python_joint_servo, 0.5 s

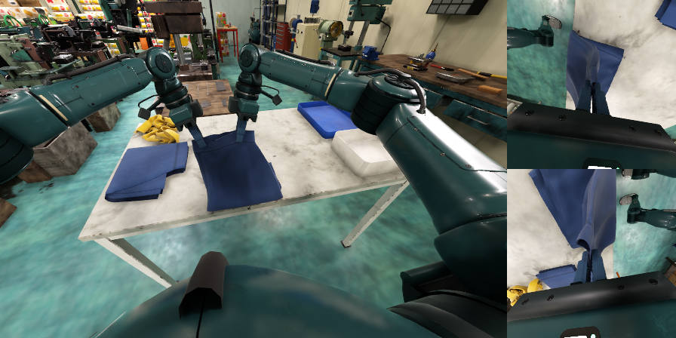R joints 95 18 -87 60 107 -91 -48, 560 -67 216, -11 26 -96, -99 -5 10, 6. L joints 95 17 -86 63 106 -89 -40, 554 47 217, -9 -27 -96, 99 4 -10, 5. Torso joints 379. Base. Head -12 44. Camera 110 -17 511, 70 -15 -69, -21 -98 0
right.servo_j([1.660, 0.318, -1.520, 1.056, 1.872, -1.585, -0.846])
right.gripper.move(0.006)
left.servo_j([1.652, 0.302, -1.500, 1.099, 1.848, -1.557, -0.700])
left.gripper.move(0.005)
torso.move(0.379)
base.move(0.000, 0.000, 0.000)
head.move(-0.211, 0.767)

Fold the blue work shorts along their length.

right.servo_j([1.655, 0.383, -1.508, 1.218, 1.870, -1.568, -0.752])
right.gripper.move(0.000)
left.servo_j([1.645, 0.373, -1.489, 1.258, 1.844, -1.542, -0.613])
left.gripper.move(0.000)
base.move(0.023, -0.001, 0.000)
